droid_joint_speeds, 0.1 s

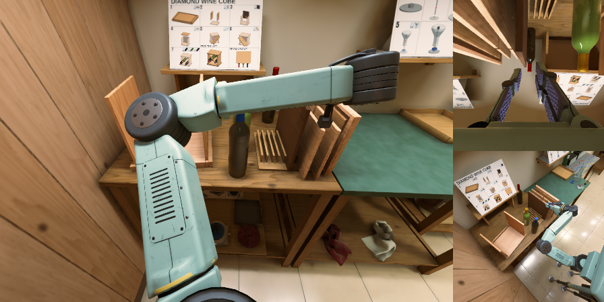R joints -20 113 66 115 123 97 97, 714 -304 317, 89 -15 -44, 16 99 -2, 27. Torso joints 617. Base. Camera 241 -10 509, 78 -9 -63, -11 -99 0

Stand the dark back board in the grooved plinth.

[0.06, 0.02, 0.02, -0.05, 0.00, 0.01, -0.01, 0.78, -0.003, 0.000, 0.000, 0.00]
